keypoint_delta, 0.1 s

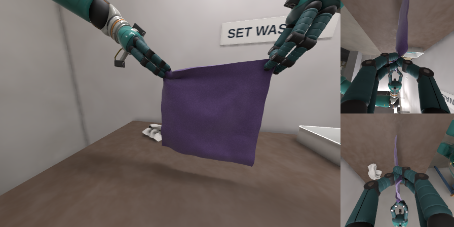R 228 -38 268, -37 93 9, -24 0 -97, 0, tips 0 -3 144, 12 0 145, -12 6 147. L -17 -33 330, 74 65 -19, 24 1 97, 0, tips 0 7 144, 12 -6 145, -12 -4 145. Base. Head 15 15. Camera 290, 0 26 97, 100 0 0

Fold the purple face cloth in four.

R500513499t500521487i500486492m500481490 L500514499500501500500501500t500488494i500509496m500507497 B500500500
